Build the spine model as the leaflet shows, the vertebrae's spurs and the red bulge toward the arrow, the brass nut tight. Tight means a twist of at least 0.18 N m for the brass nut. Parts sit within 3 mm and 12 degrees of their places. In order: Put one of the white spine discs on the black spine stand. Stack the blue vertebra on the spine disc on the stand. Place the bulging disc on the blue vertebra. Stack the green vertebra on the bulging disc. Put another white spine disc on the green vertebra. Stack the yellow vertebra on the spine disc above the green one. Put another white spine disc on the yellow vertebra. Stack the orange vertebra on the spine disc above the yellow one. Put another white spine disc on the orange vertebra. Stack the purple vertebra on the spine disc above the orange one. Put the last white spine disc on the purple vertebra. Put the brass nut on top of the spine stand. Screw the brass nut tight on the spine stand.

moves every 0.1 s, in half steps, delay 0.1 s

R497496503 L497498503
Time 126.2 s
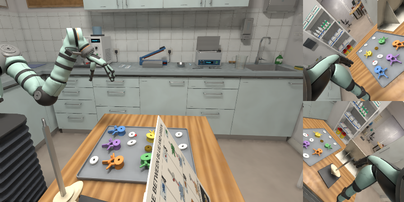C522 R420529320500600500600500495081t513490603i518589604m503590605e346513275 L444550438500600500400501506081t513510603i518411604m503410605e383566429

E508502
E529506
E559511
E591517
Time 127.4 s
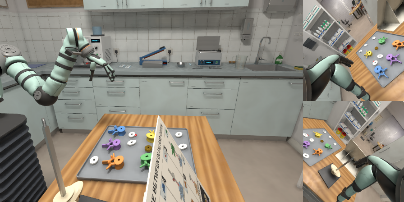C522 R420529320500600500600500495081t513490603i518589604m503590605e346513275 L444550438500600500400500506081t513510603i518411604m503410605e383566429

hold
hold
hold
hold
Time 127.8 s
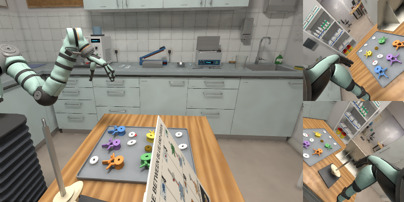C522 R420529320500600500600500495081t513490603i518589604m503590605e346513275 L444550438500600500400500506081t513510603i518411604m503410605e383566429

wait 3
B504505503
B510513507
B516521512
B522530517
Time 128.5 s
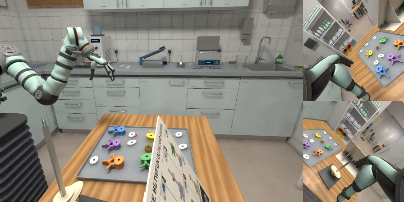C522 R423529324500600500600500496081t513490603i518589604m503590605e353514281 L446550443501600500400501505081t513510603i518411604m503410605e387567436

B527538521
B531544524
B535548526
B537551528
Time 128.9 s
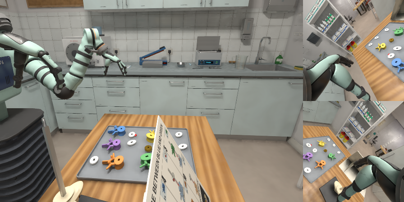C522 R443529350500600500600500503081t513490603i518589604m503590605e376514303 L458551470500600500400500498081t513510603i518411604m503410605e398566460

B538553529
B537552529
B536550528
B534547526
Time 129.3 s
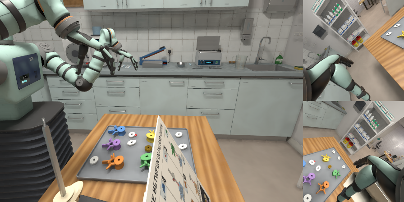C522 R465529384500600500599500512081t513490603i518589604m503590605e402513331 L469551505500600500401500489081t513510603i518411604m503410605e410566489

R495496498 B530542523
B525535520
B520527515
B514518510
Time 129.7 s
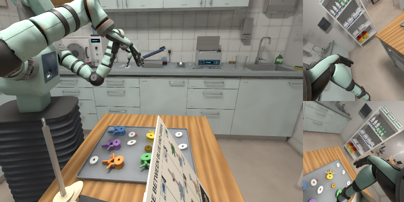C522 R479529412500600500598500519081t513490603i518589604m503590605e418513352 L475551533500600499401500483081t513510603i518411604m503410605e417566510

B507509505
hold
hold
hold
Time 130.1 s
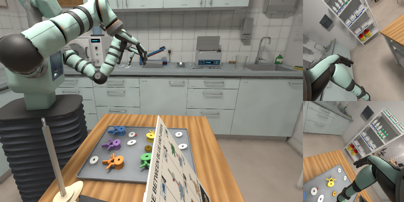C522 R481528417500600500598500520081t513490603i518589604m503590605e420513355 L476550538501600500402500482081t513510603i518411604m503410605e418566513

hold
hold
hold
hold
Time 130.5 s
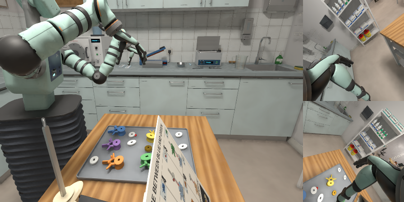C522 R482529417500600500598500520081t513490603i518589604m503590605e421514355 L476551538500600500402500482081t513510603i518411604m503410605e418566514

hold
hold
hold
E494499
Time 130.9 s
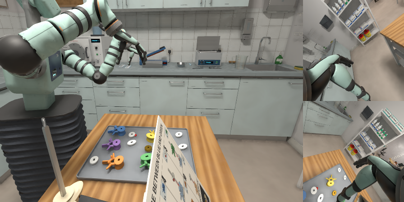C522 R481529416500600500598500520081t513490603i518589604m503590605e420513355 L476550537501600500402500482081t513510603i518411604m503410605e418566513

E476497
E450494
E421491
E393487
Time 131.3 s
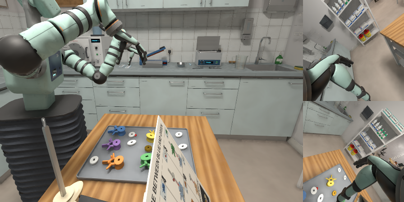C522 R481529417500600500598500520081t513490603i518589604m503590605e420513355 L476551538500600500402500482081t513510603i518411604m503410605e418566513

E369484
E351482
E339481
E334480
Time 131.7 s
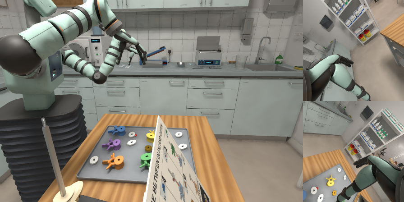C522 R481529417500600500598500520081t513490603i518589604m503590605e420513355 L476550538500600500402500482081t513510603i518411604m503410605e418566513

E335481
E344482
E359483
E380486
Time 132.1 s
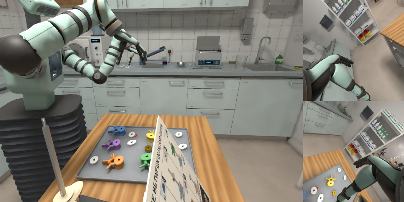C522 R481529417500600500598500520081t513490603i518589604m503590605e420513355 L476550538500600500402500482081t513510603i518411604m503410605e418566513

E406489
E437492
hold
hold
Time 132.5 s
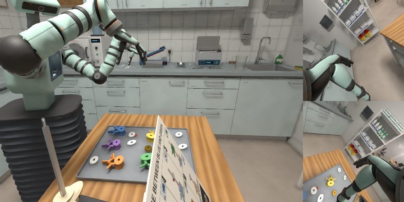C522 R481529417500600500598500520081t513490603i518589604m503590605e420513355 L476550538500600500402500482081t513510603i518411604m503410605e418566513

hold
hold
hold
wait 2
R498496497500504500500
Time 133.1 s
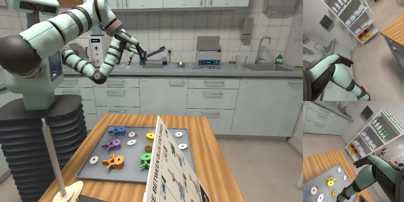C522 R481529417500600500598500520081t513490603i518589604m503590605e420513355 L476550538500600500402500482081t513510603i518411604m503410605e418566513

R497496492500510500500
R497494487500516500500
R498494481500522500500
R498492474499528498500
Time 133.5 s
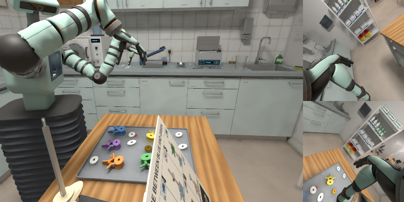C522 R481528414500600500599500511081t513490603i518589604m503590605e419512355 L476550538500600500402500482081t513510603i518411604m503410605e418566513

R497492470499532498500
R497492470500532500500
R497492470500532500500
R498492468500534500500
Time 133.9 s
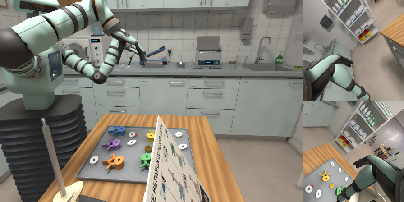C522 R481527407500600501599500487081t513490603i518589604m503590605e416509354 L476550538500600500402500482081t513510603i518411604m503410605e418566513

R498492468497534500500
R497494467497534500500
R497494467500534500500
R498492468500532500500
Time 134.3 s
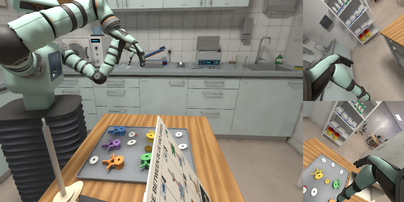C522 R482527399500600500592500461081t513490603i518589604m503590605e415507354 L476550538500600500402500482081t513510603i518411604m503410605e418566513

R498492468500532500500
R498492468499534498500
R498494468497534500500
R498494468498532501500
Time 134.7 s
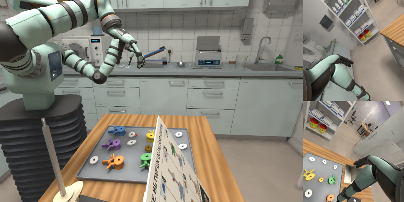C522 R482526392500600500579500439081t513490603i518589604m503590605e415505354 L476550538500600500402500482081t513510603i518411604m503410605e418566513

R498494468500532500500
R499496466499534498500
R499496466499534498500
R500496467500534500500
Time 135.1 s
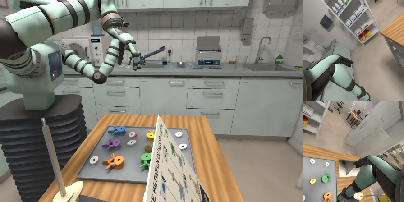C522 R482526384500600500561500421081t513490603i518589604m503590605e415504354 L476550538500600500402500482081t513510603i518411604m503410605e418566513

R500496467500534500500
R500498467499532498500e502488506
R502498466499532498500e501482507
R500498467500534500500e503486508
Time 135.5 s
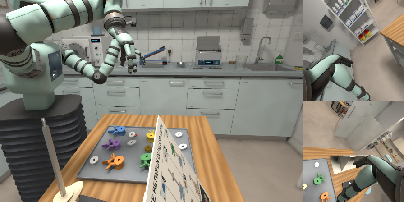C522 R483526376501600501539500408081t513490603i518589604m503590605e415501356 L476550538500600500402500482081t513510603i518411604m503410605e418566513

R500498467499534498500e503486508
R500500464499532498500e503488508
R500500464500532497500e505486509
R502500466500534497500e505480514
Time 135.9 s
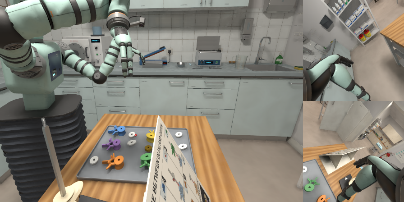C522 R484527368501600501515501401081t513490603i518589604m503590605e415498357 L476551538500600500402500482081t513510603i518411604m503410605e418566513

R502500466499534498500e505474516
R502500466499532498500e507472519
R503500465499532498500e509472521
R502502463499532498500e513474523
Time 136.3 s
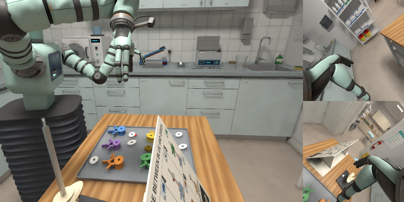C522 R485528359503600501489501401081t513490603i518589604m503590605e416492361 L476550538500600500402500482081t513510603i518411604m503410605e418566513

R501502462499534498500e514478525
R502502463499534498500e518482527
R503502465499532498500e522486528
R502502466498532497500e524490527
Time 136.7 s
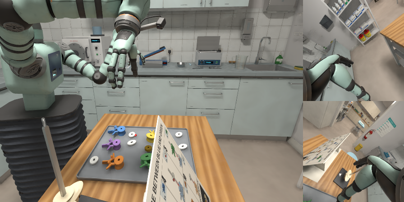C522 R486529351503600500464501407081t513490603i518589604m503590605e419487366 L476550538501600500402500482081t513510603i518411604m503410605e418566514

R500504464498534497500e528496529
R500502464499534498500e534502532
R500502464499532498500e539510531
R502504463498532497500e542518531
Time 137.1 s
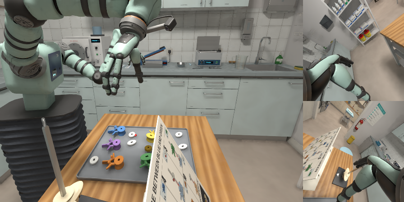C522 R487530342504600499441501419081t513490603i518589604m503590605e426487372 L476550538501600500402500482081t513510603i518411604m503410605e418566513

R503502465498532497500
R502500470498528497500
R504498476496522498500
R511488484496514498500
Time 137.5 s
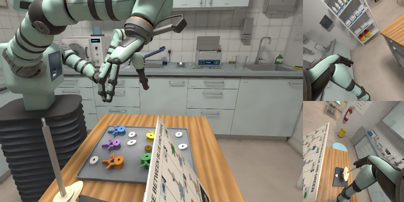C522 R488532334505600496424502435081t513490603i518589604m503590605e436495379 L476550538500600500402500482081t513510603i518411604m503410605e418566513

R501496492499512498500e571600549
R486510495
R484508499500504503500
hold
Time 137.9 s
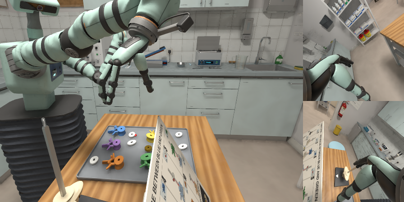C522 R489532332506600496419502441081t513490603i518589604m503590605e445510386 L476551538500600500402500482081t513510603i518411604m503410605e418566513

hold
hold
hold
R496498505
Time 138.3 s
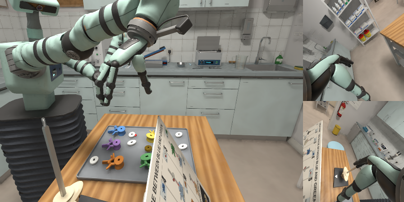C522 R489532332505600495419501441081t513490603i518589604m503590605e445510386 L476550538501600500402500482081t513510603i518411604m503410605e418566513

R501500512501494502500
R510506523499488506500
R520510535499480511500
R532514551498472514500
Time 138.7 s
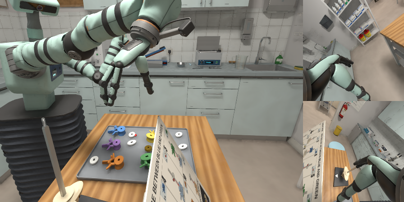C522 R491534335502600495423498436081t513490603i518589604m503590605e446510388 L476550538500600500402500482081t513510603i518411604m503410605e418566513

R541514567497464515500
R551514579495458516500e517502542
R558508592495452516500e511492540 Le501498504
R562500604493446513500e511500544 Le499500506
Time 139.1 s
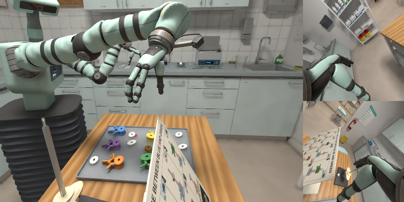C522 R502537349491599491446488417081t513490603i518589604m503590605e449510397 L476551538500600500402500482081t513510603i518411604m503410605e418566513

R563492611489446509500e511508544 Le500502507
R561482615488446504500e509514538
R565466624488442497500e507514542
R560454623485446491500e509512544
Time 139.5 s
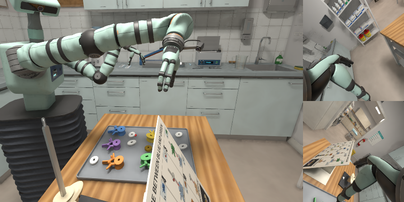C522 R516536371488597481482479404081t513490603i518589604m503590605e451511406 L476551538500600500402500482081t513510603i518411604m503410605e418567514

R542452607489458489500e505508539
R525460582491468489500e506514531
R516462561494476489500e504510525
R507468542495484491500e502504519
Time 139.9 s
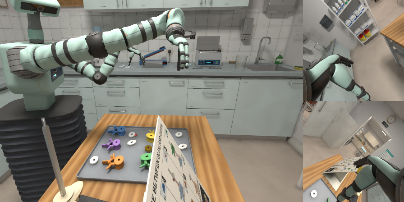C522 R527526392503596472509472404081t513490603i518589604m503590605e452512413 L476550538501600500402500482081t513510603i518411604m503410605e418566514

R501480527495490494500e502510516
R495486514e500504510
hold
R494498502
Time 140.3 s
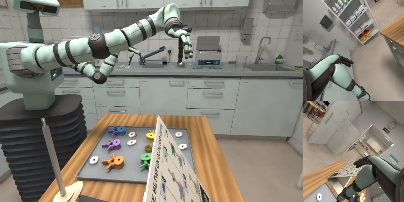C522 R528523397509595470514469406081t513490603i518589604m503590605e452513414 L476551538500600500402500482081t513510603i518411604m503410605e418567514

hold
hold
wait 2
Rm500498500
Ri498500500m500484499
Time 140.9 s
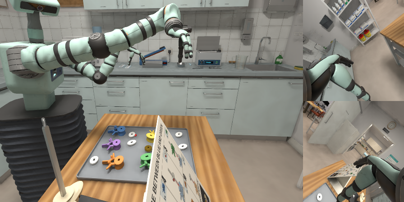C522 R529523397509595470514469406081t513490603i518589604m503589605e452513415 L476550538500600500402500482081t513510603i518411604m503410605e418567514

Ri496500500m500463488
Ri496500500m501453468
Ri497500500m502465463
hold
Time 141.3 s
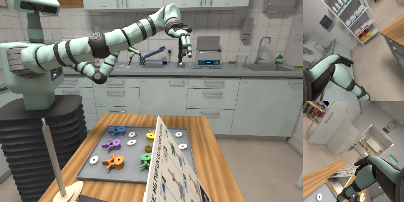C522 R529523397509595470514469406063t513490603i514589604m504540577e452513415 L476550538500600500402500482081t513510603i518411604m503410605e418567514

Rm501496488
Rm500499494
Rm500500496
R493506501502498499500t500506501i500495501
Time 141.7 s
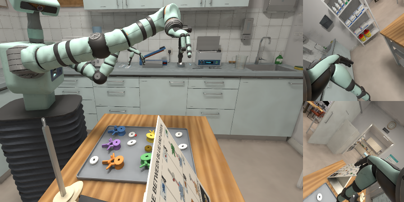C522 R529523397509595470514469406061t513489603i513589604m505537564e452513415 L476550538500600500402500482081t513510603i518411604m503410605e418567514

R493516501504494495500t500511501i500489501
R493530501507492492500t500512501i500487501
R494544499509490493500t500512500i500487500
R494558499513486490500t500512500i500494500
